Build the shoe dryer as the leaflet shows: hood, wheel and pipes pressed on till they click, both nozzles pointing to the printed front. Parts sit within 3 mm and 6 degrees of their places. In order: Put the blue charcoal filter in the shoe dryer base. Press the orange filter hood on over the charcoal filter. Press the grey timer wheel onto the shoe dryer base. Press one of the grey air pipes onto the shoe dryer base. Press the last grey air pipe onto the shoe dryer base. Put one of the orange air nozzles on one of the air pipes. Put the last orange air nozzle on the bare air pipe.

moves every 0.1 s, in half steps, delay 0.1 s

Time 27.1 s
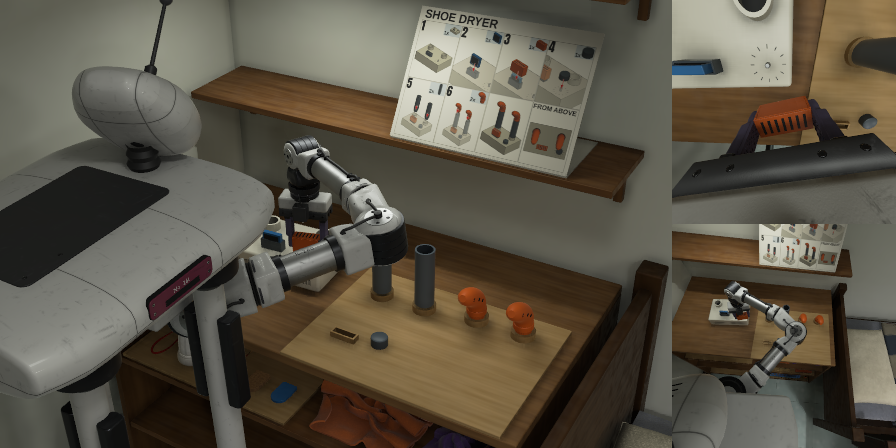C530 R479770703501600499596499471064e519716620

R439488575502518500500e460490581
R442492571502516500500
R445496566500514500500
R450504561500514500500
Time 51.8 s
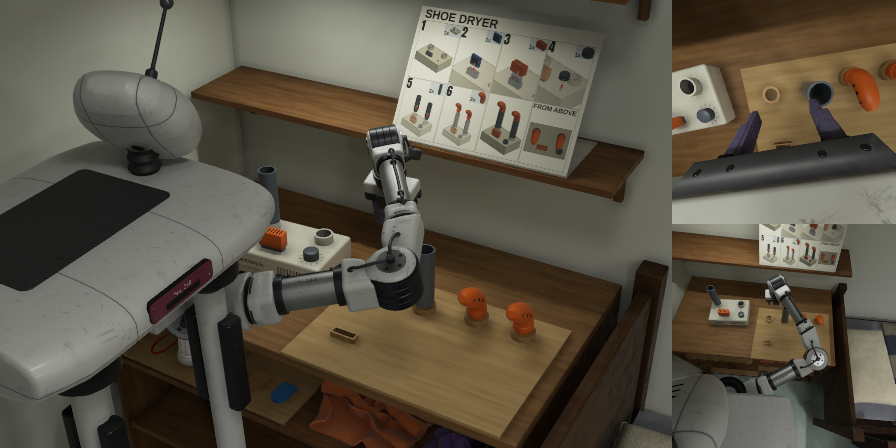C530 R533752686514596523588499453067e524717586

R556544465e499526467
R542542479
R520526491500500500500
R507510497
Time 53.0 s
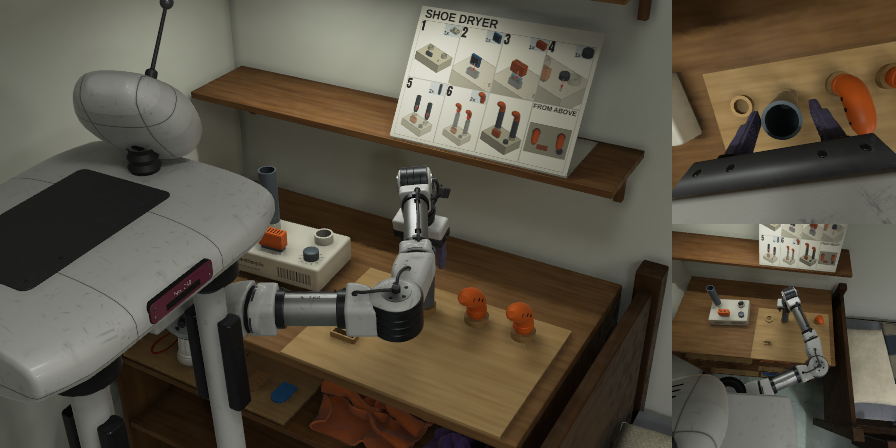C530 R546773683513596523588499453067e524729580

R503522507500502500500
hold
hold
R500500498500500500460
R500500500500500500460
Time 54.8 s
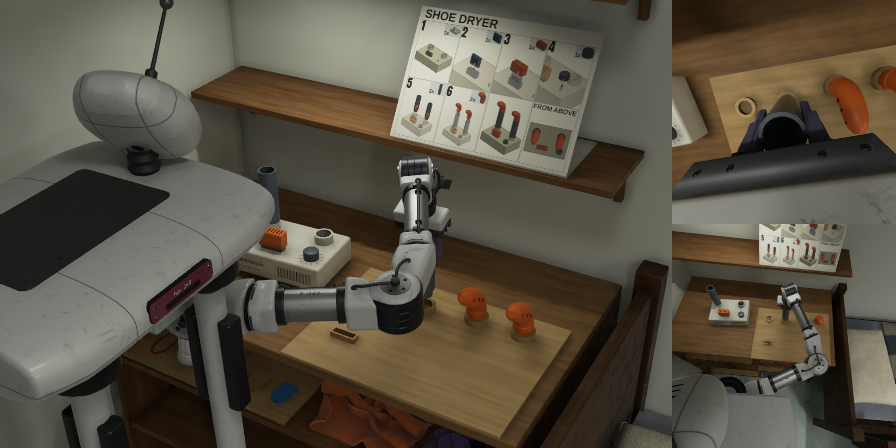C530 R546767684513596523588499452044e524727582

R479494519e501490516
R457486540e502484535
R436480558e502480551
R426478569e500480563
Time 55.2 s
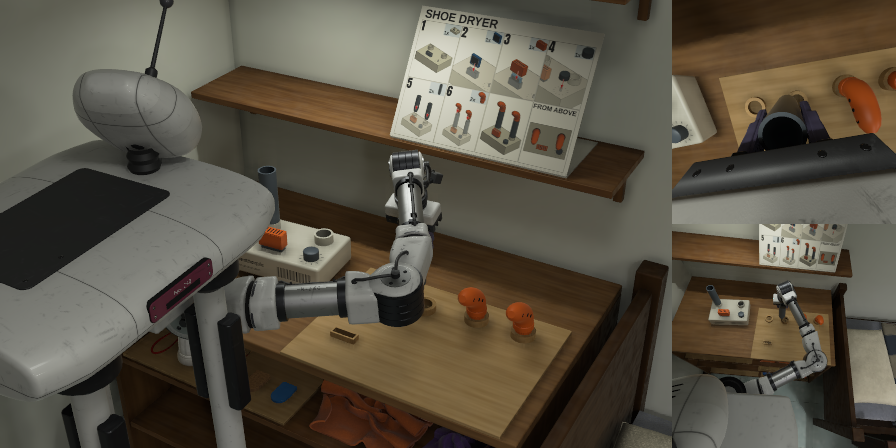C530 R540765689513597523588499452044e524725585

R421476572500498500500e497476568
R421476572
R421476572
R421478574
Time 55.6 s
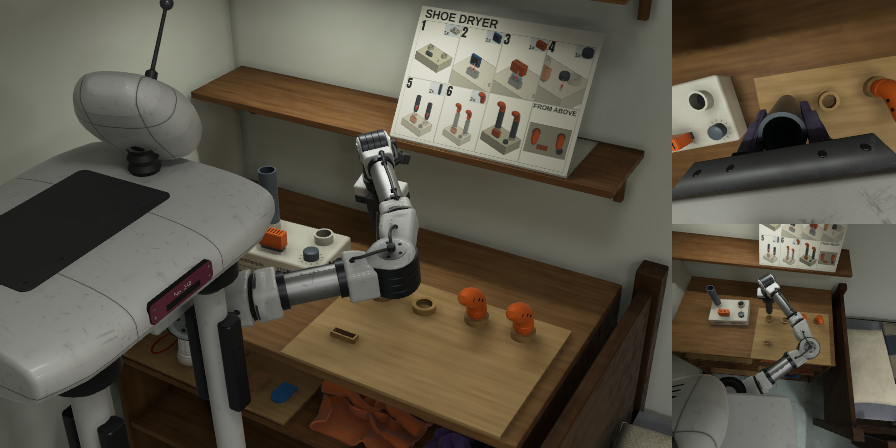C530 R524760704513597523588499453044e524720600

R423478573e481476580
R426480571e477474577
R428480567
R431482564
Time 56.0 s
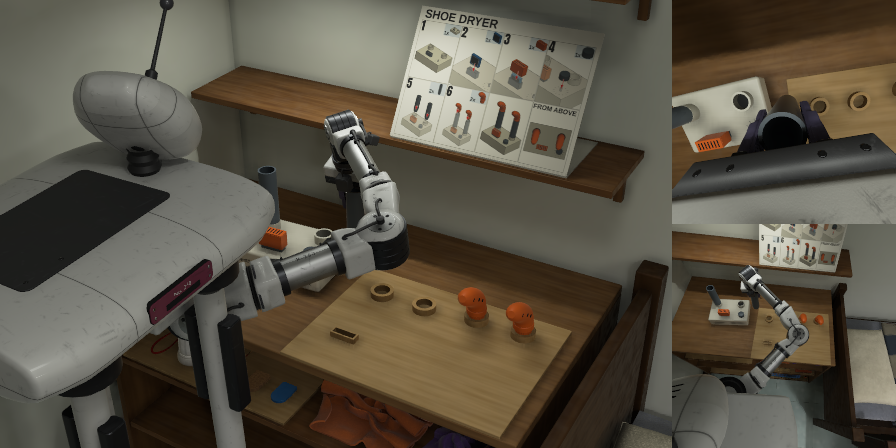C530 R507756719513597523588499453044e520716617

R433486560
R438490557e469490564
R448500548e471490554
R459508538
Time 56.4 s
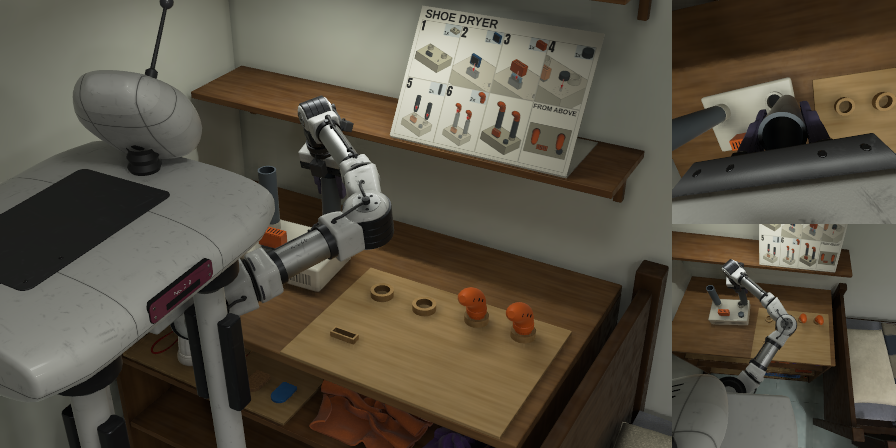C530 R494753732513596523588499453044e514714632

R476508520
hold
hold
hold
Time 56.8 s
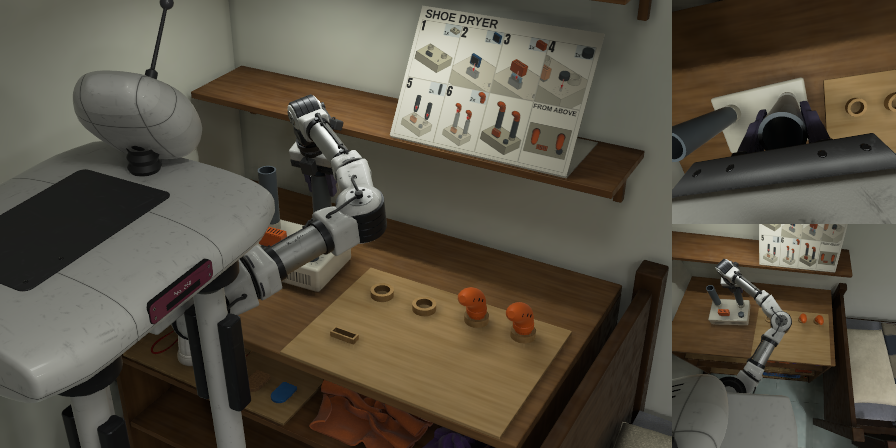C530 R489754736513596523588499453044e511714637

R500508502
R500516502
R500526502e504506499
R502530500
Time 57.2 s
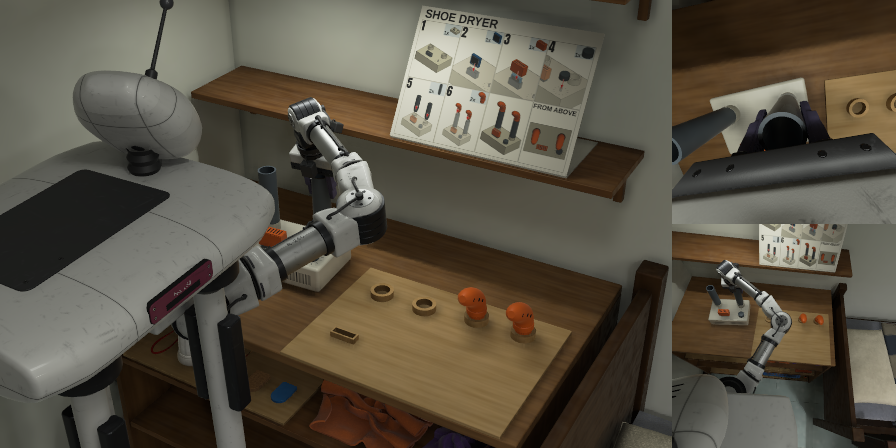C530 R489757736513596523588499453044e511715638

R500528498
R500522500
R500510500
hold
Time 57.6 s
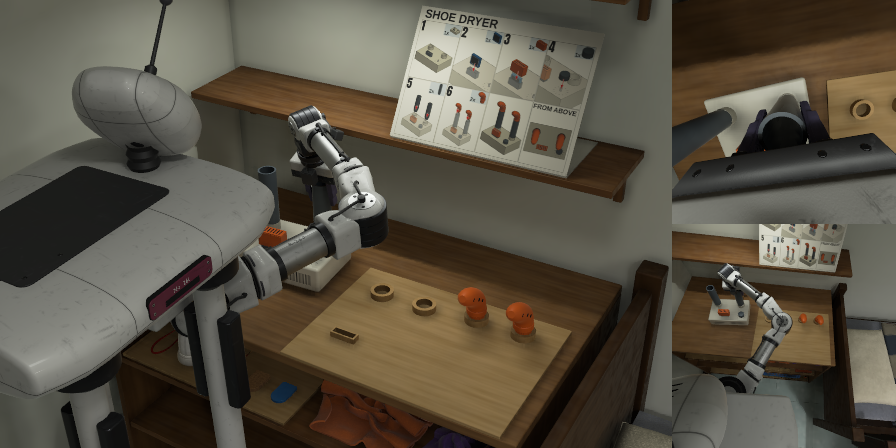C530 R489761736513596523588499453044e512716637

hold
R500502500
R500496500
hold
hold
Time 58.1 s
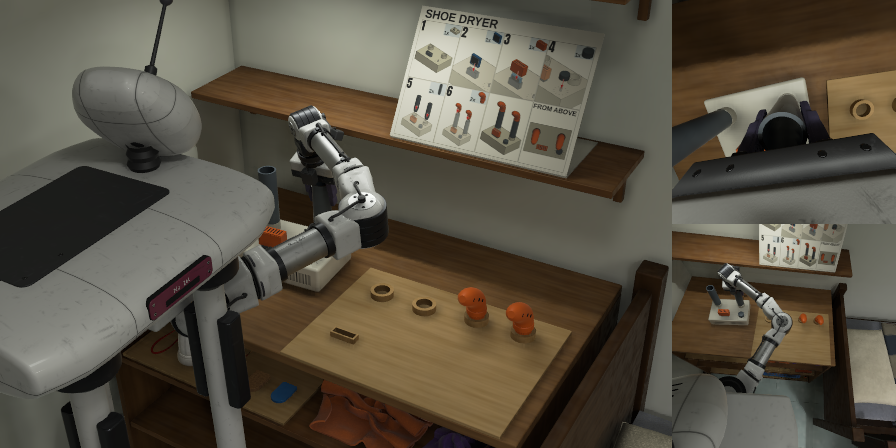C530 R489761736513596523588499453044e512717637

R500498500500500500517
hold
hold
hold
hold
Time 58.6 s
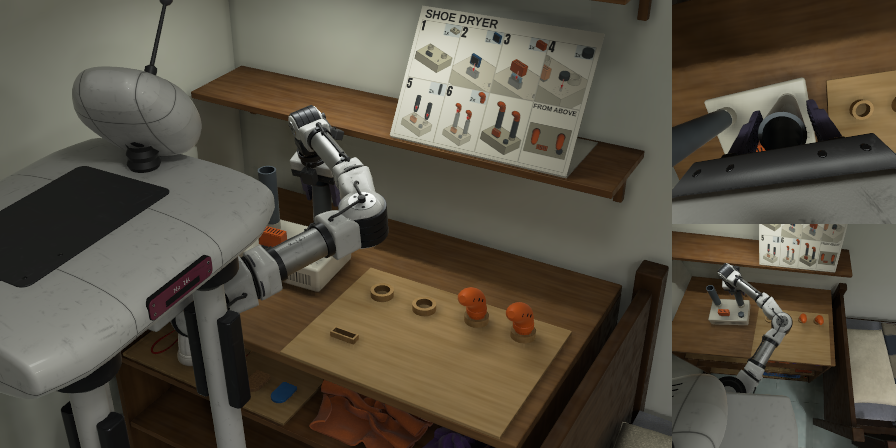C530 R489761736513596523588499453061e512716637

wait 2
R497474493
R492444485
R492416476e498454488
R497406471e497446481
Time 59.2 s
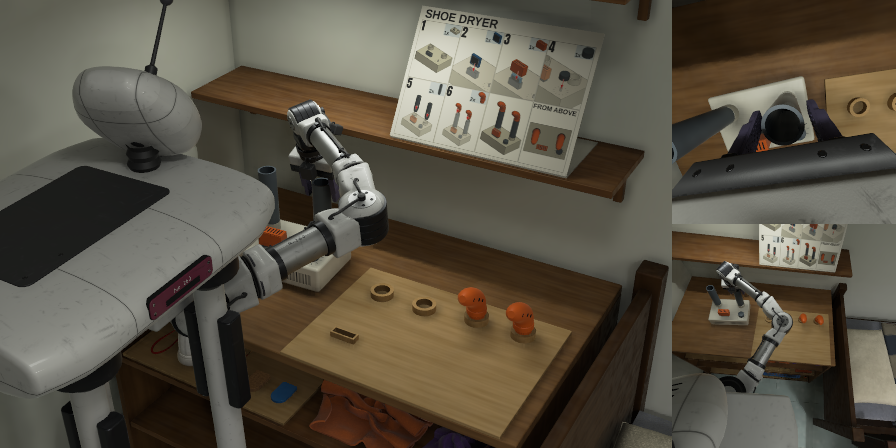C530 R489755734513596523588499453061e512714636

R515412456
R536432441500502500504
R558460432500502498500
R572488429502502498500e533502420
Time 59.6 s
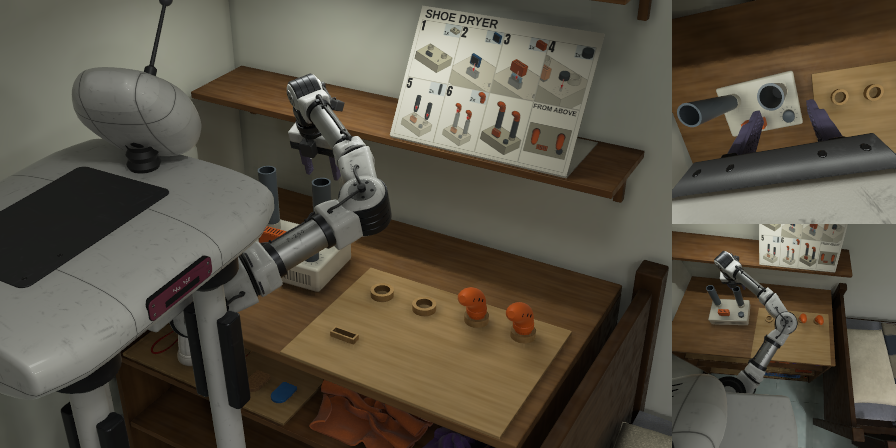C530 R492737725514596523588499452061e513705629

R580510430e532510414
R582522432500502500500
R580528434500502498500
R579530436e521528422
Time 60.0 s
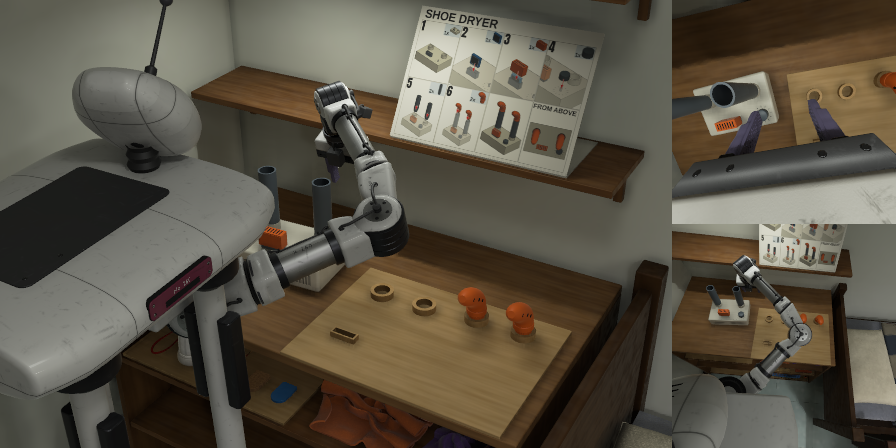C530 R508738711515596524587499451065e520707612

R579532436500502498500e515524421
R579534436e512530427
R579536436502502500500e508534426
R579538436502502500500e504532426
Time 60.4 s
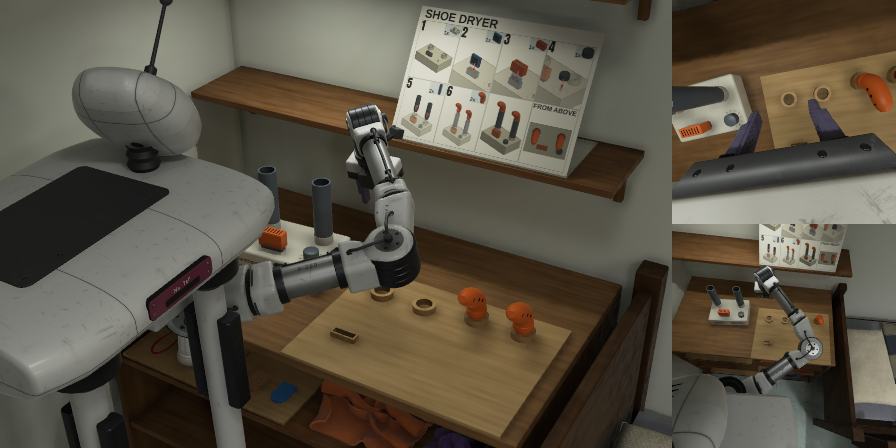C530 R525744697516595525587498450065e523714595

R577540436502504498500e501532433
R577540438e498530439
R577544440500502498500
R577544440500502498500
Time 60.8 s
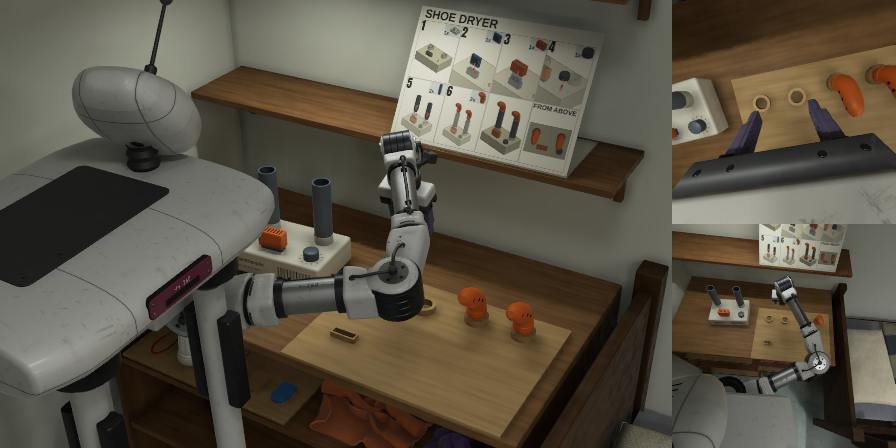C530 R542753684517595526586499448065e524721581

R575546439502502498500e492530450
R572546443502502498500
R569548449
R564550456500502498500
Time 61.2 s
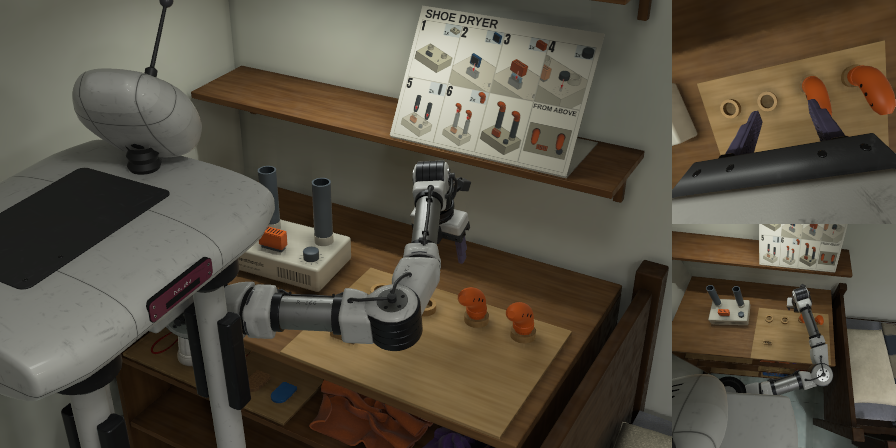C530 R558762671518595527585499448065e522728570

R550550468
R535544482e496520489
R519528493
hold
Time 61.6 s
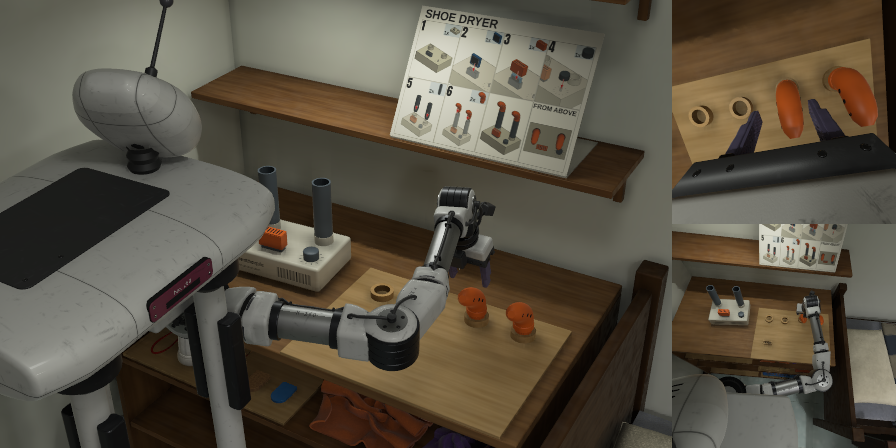C530 R569773664519594527585498447065e521734566

hold
hold
hold
R503520505502502500500
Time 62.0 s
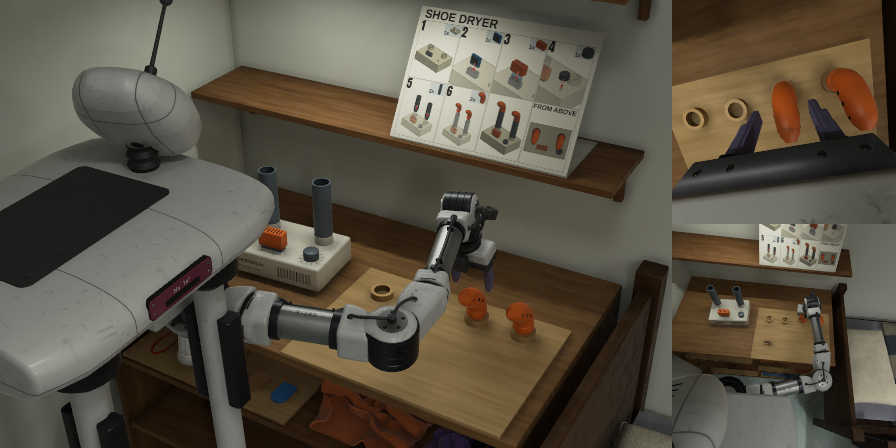C530 R569774664519594527585498447065e521734567

R508540511
R512556516
R511556518e500524512
R510552516502500500500e500524512
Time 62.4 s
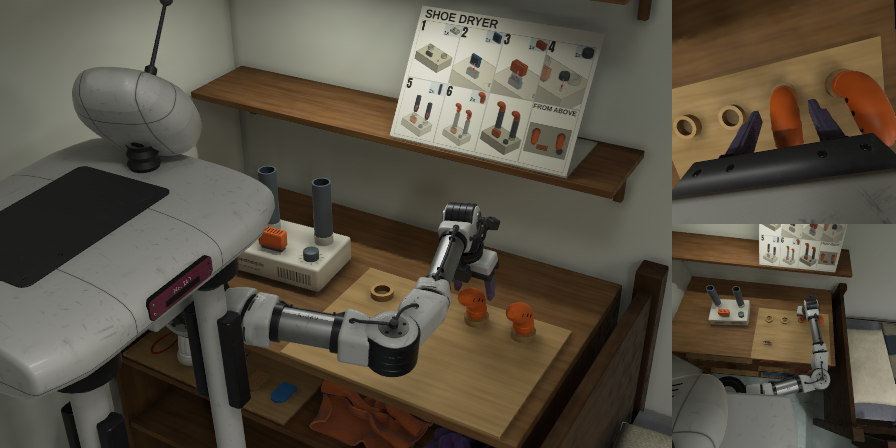C530 R571783666519594527584499446065e521739568

R508542511e500518510
R505524507
hold
hold
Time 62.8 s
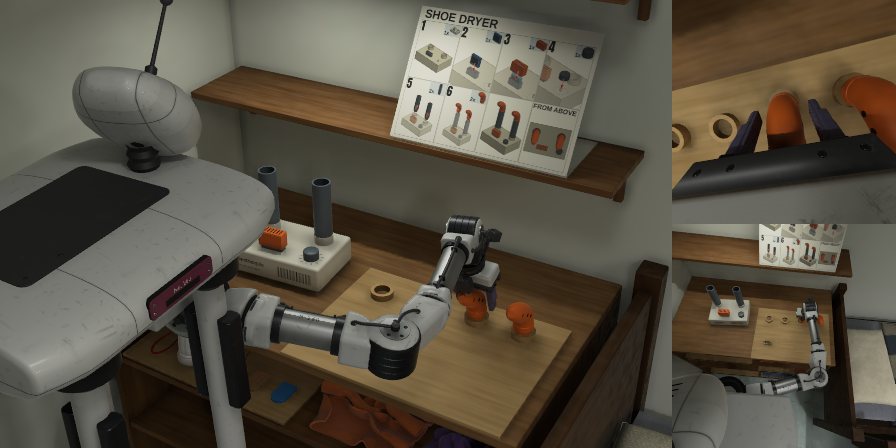C530 R572790669519594528584499446065e521742571

R500500500500500498460
R500500500500500500460
R500500500500500500460
hold
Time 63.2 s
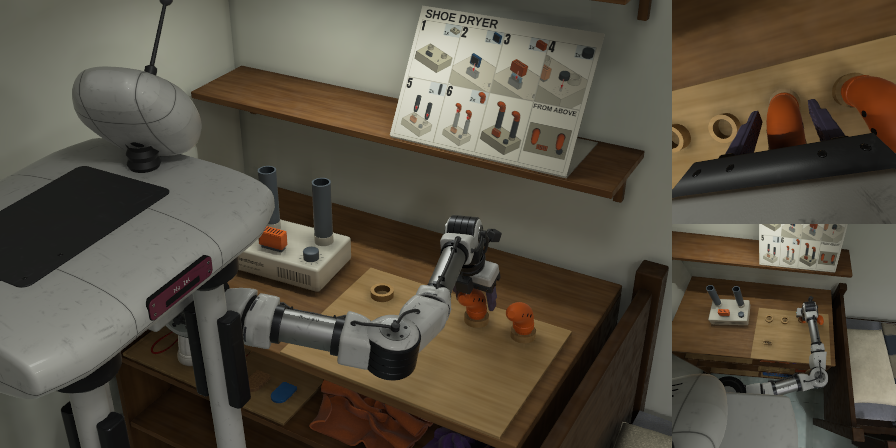C530 R572790669519594528584499446059e521742570

R500500500500500500460
R500500498500500500490
R498498498500500500490
R498480498500500500490
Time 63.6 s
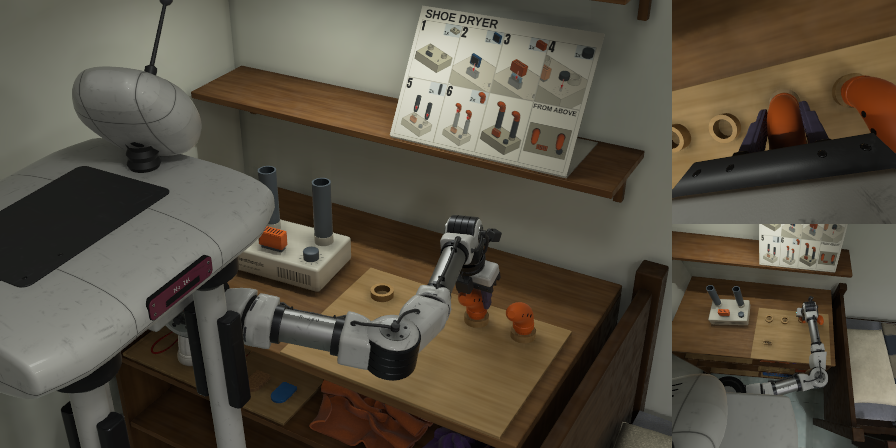C530 R572790669519594529584499446042e521742570

R497458495
R497444495
R497448495
R498468500
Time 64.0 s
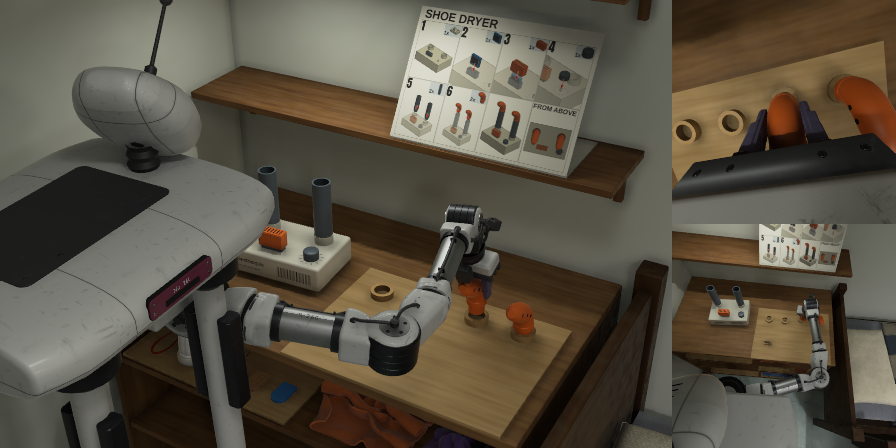C530 R572781668519594528584499446042e522739570

hold
hold
hold
R476488512e502490502
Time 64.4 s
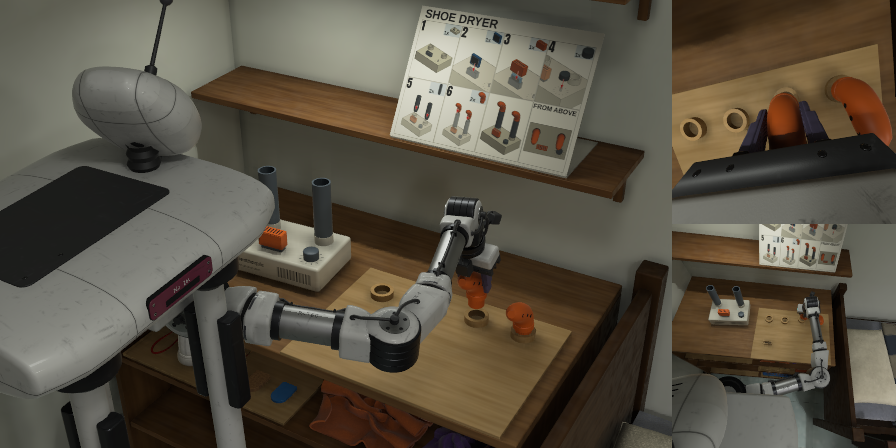C530 R572779668519594528584499446042e522738570

R449474526e503482507
R427462537498498500500e504474511
R416458543498498502500e507476521
R409456548e507474530
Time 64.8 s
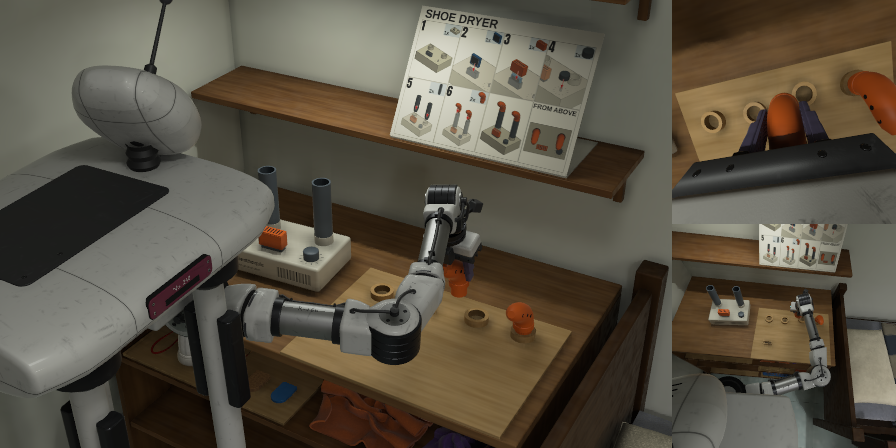C530 R560773674519594528585498447042e522734571

R407454550498498502500e508470536
R409452548
R409456546498498502500e505468541
R409454548e504462547
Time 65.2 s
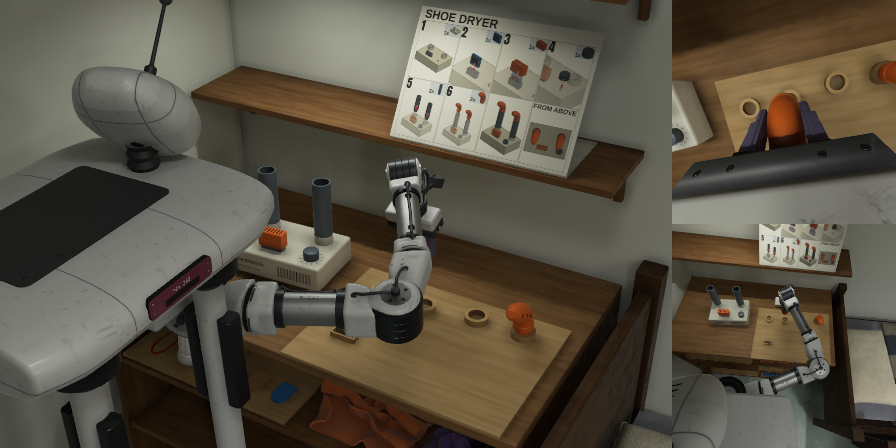C530 R541763684519594527585498447042e524728578

R407454548498498502500
R409452548
R409456548498498502500e498466562
R411456548e493460566
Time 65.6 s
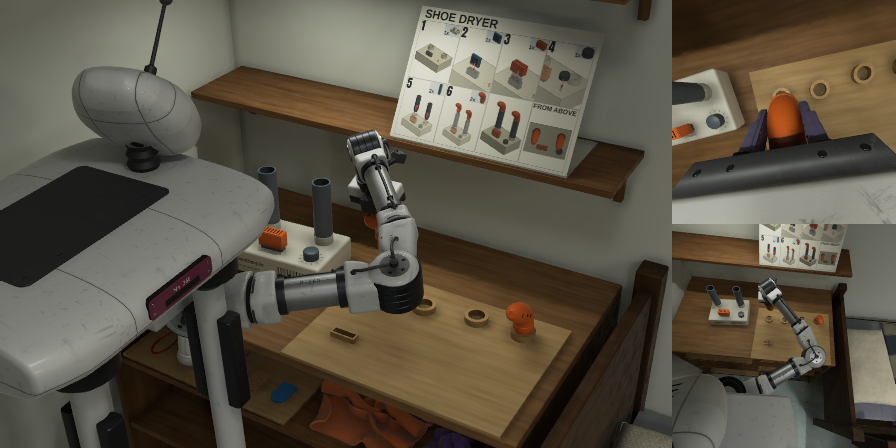C530 R521753694518595526586498448042e524721589

R411456550500498502500e490462571
R410456552500498502500e485462579
R412458556498498502500e480464582
R411462558e474464587
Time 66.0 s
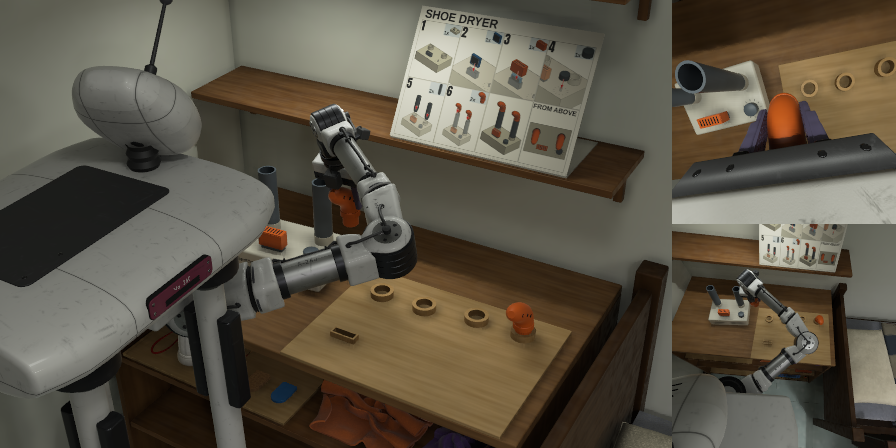C530 R502744704516595525586499449042e522713604

R413462561500498500500e470466584
R415464563500496500500e464468585
R418466568e457472588
R421470572498498502500e449474589
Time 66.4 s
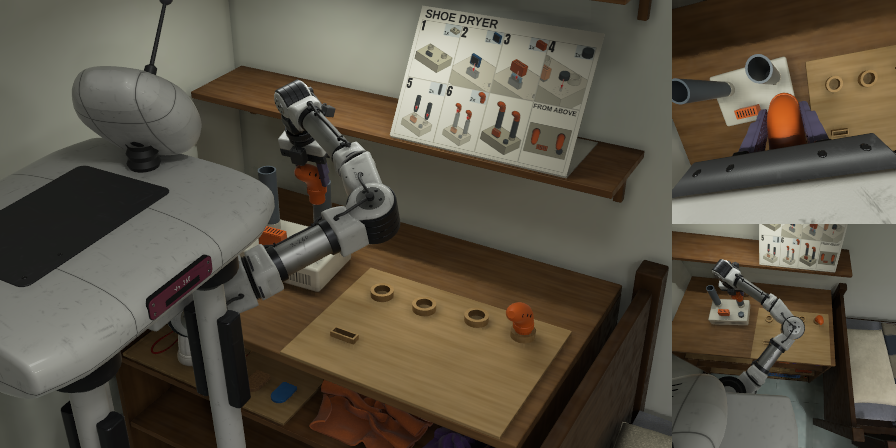C530 R484736718516596524587498451042e516705623

R423474576e443476588
R426478581e437482587
R431482584500498500500e431486586
R437490585e431492576
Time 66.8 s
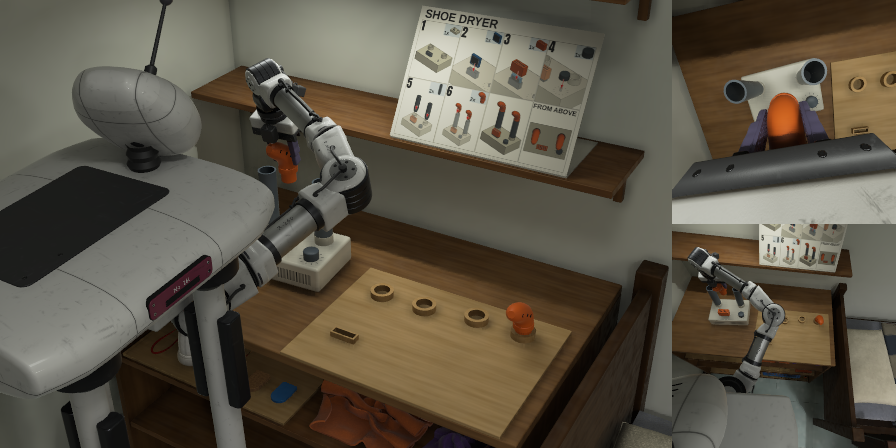C530 R468731734515596523587498451042e504700642

R444498580500498500500e432498568
R457510566e443502553
R468516547
R486512526
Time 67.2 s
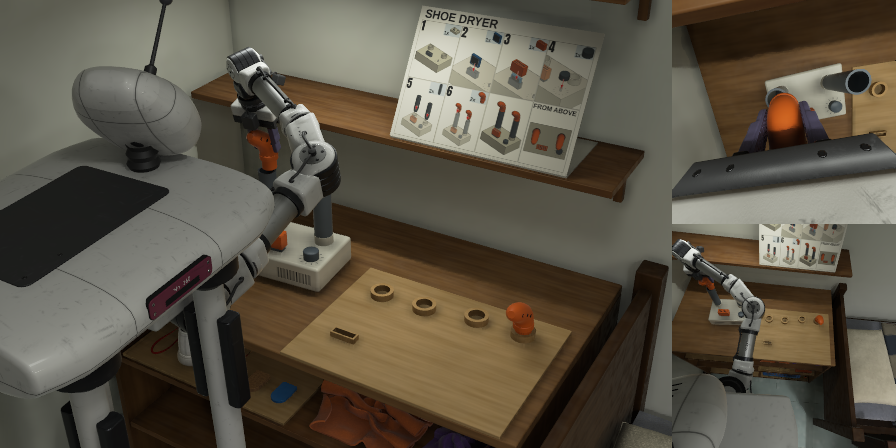C530 R457731749515596522588498452042e489699657

R497506508
hold
hold
R500508502500498502500
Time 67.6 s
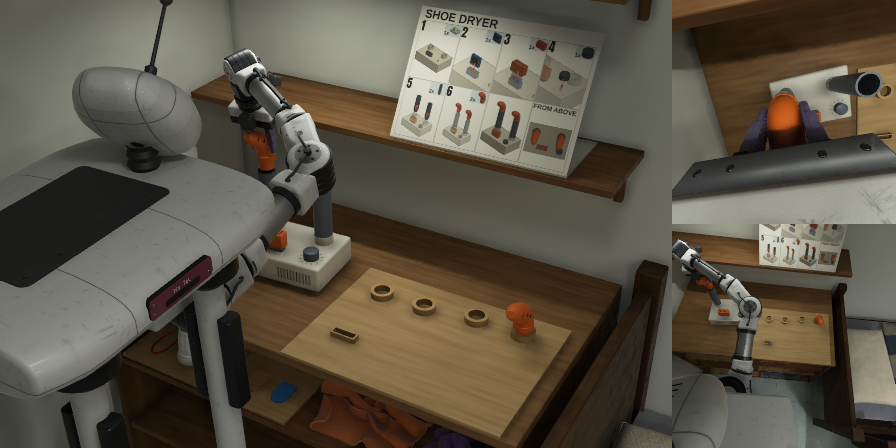C530 R456732751515596523588498452042e487700660

R499516504
R500524502
R500530500
R500532500
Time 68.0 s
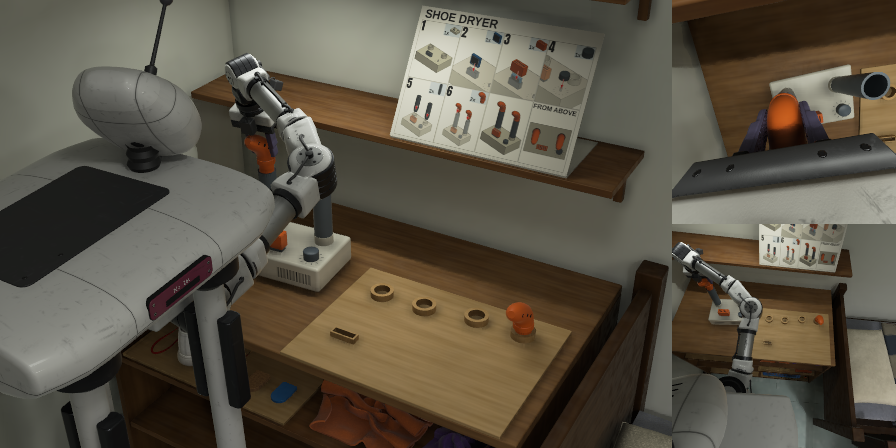C530 R455736752514596523588498453042e487702660

R500528500
R500516500
hold
hold
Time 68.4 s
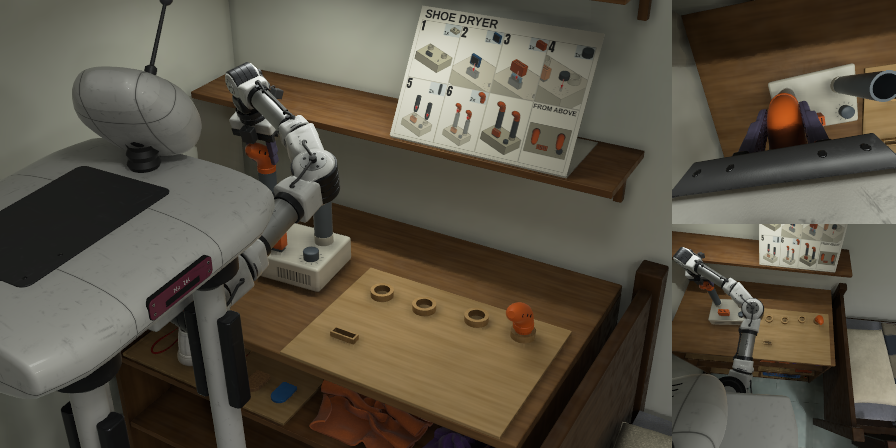C530 R455741752514596523588498453042e489705660

R500504500500500500517
hold
hold
hold
hold
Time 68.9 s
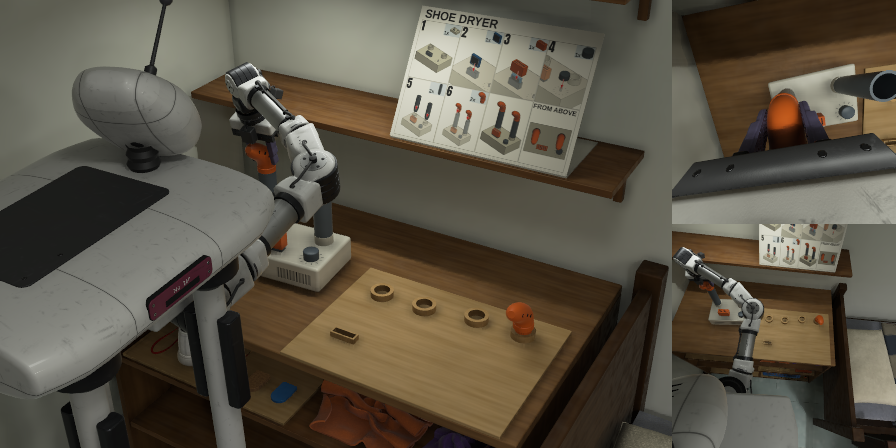C530 R455741752514596523588498453045e489705660

hold
hold
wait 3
R497470493
R492438485e491464494
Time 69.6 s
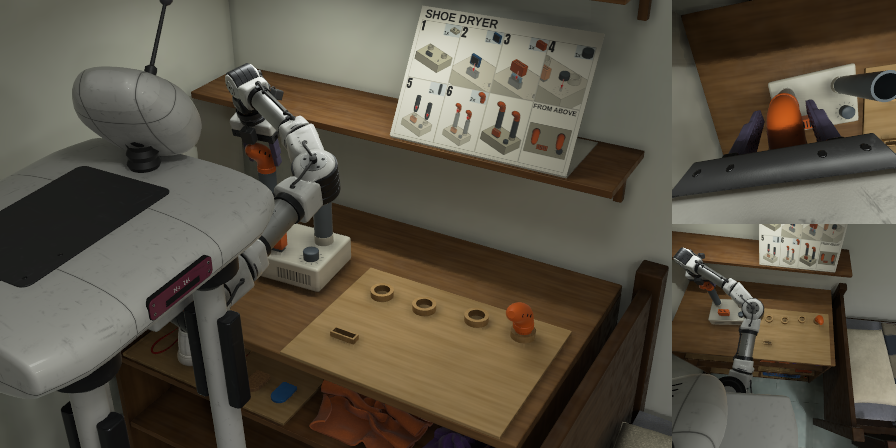C530 R455741752514596523588499453059e489705660

R492410474e490450488
R500404465e495450481
R527420450e520462463
R555448436500502500506e548478445
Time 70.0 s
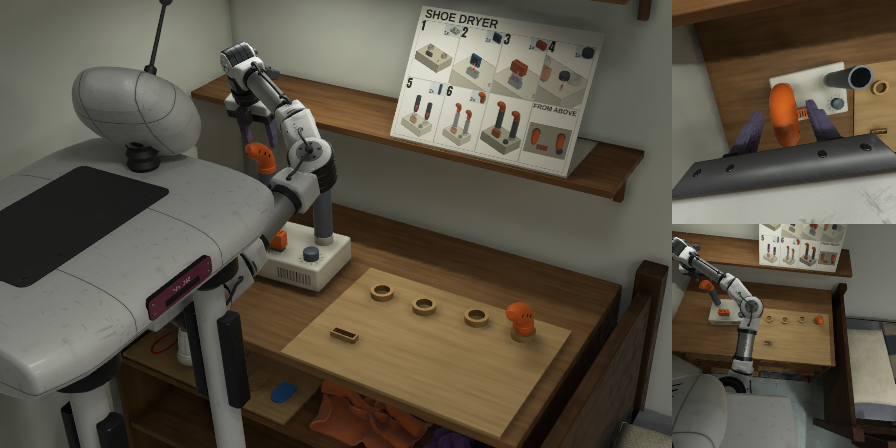C530 R454725747514596523588499453059e488696657

R576478429e566496432
R587500429500502498500e571508423
R588518431e570516420
R588528433e564522421
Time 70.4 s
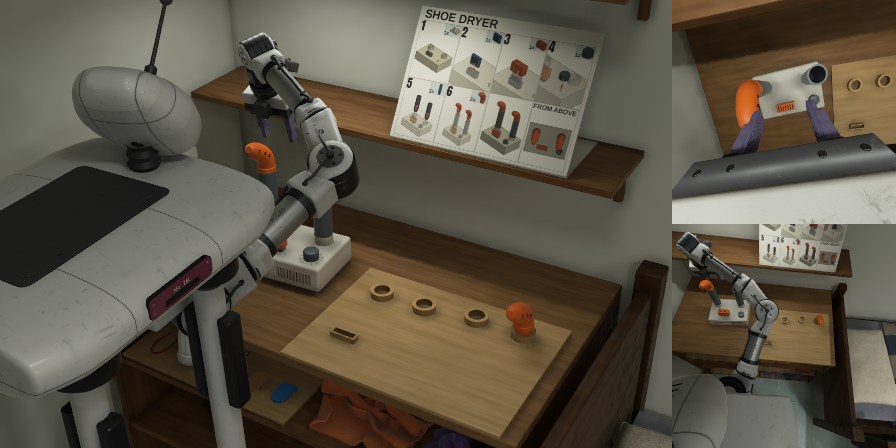C530 R469718733515596524588499452062e500694644

R590534436500502500500e560530421
R589536438e554532420
R589534438500502500500e546530418
R587534437e540532419
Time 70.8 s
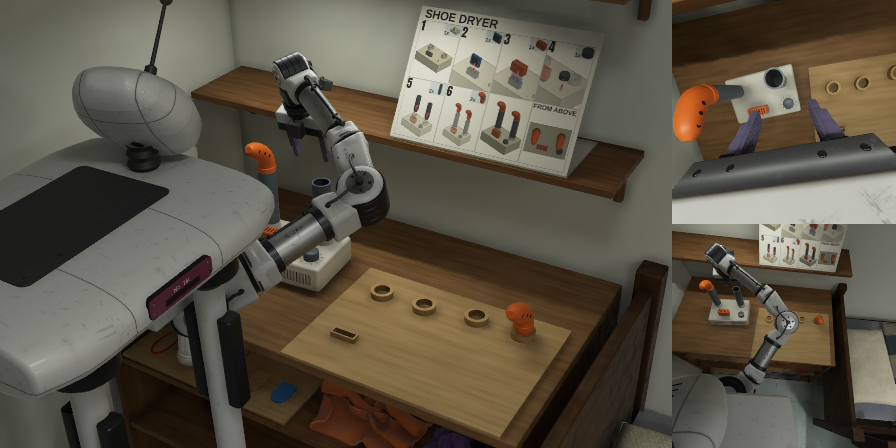C530 R488725719515596525587499451065e513700626

R587536437500502500500e536536419
R589534440e529534420
R589534438500502500500e523532419
R587534437500502498500e519534422
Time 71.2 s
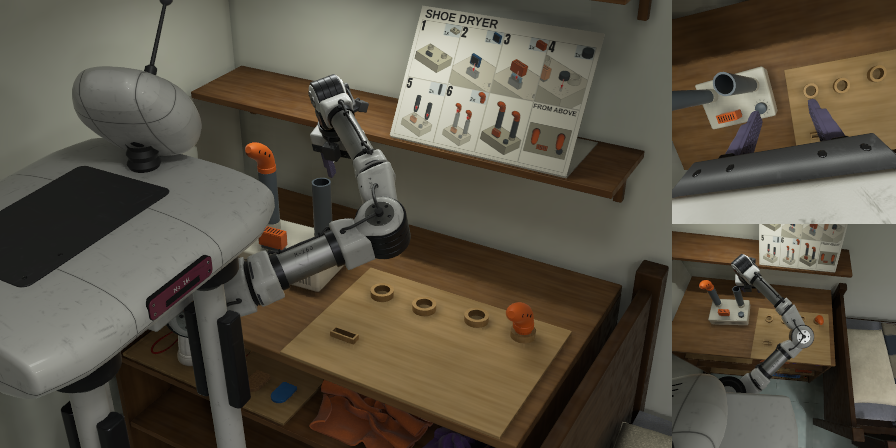C530 R507732706515596525587499451065e520707609

R587534437e515536423
R587536439502502500500e510536427
R589536440e506532428
R589534438
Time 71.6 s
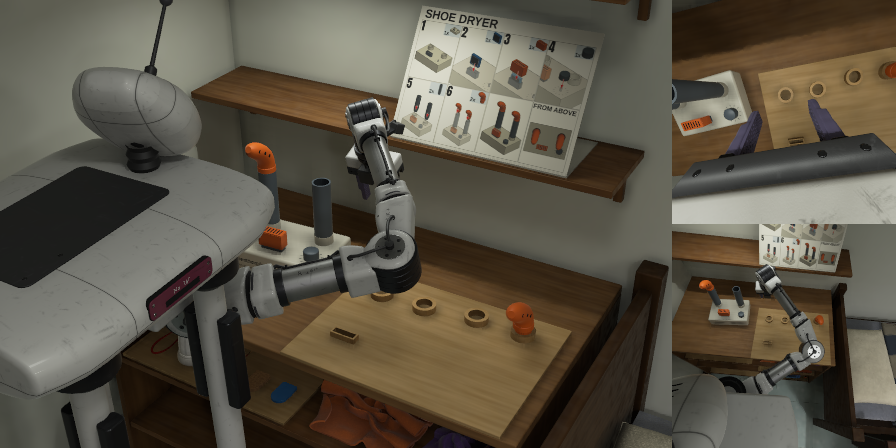C530 R525739693516595526586499450065e524715593

R587534437500502498500
R587536437
R587536437500502498500e495528446
R589534438e492524448
